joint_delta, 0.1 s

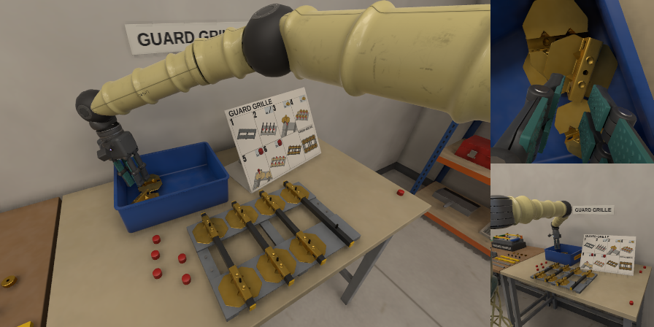R joints 89 38 64 55 107 82 96, 890 -449 105, -23 -2 -97, 96 13 -23, 28. Torso joints 751. Base. Camera 374 -73 555, 30 -75 -58, -92 -38 1

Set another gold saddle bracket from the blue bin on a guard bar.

R498500500500500498501500 B500500500
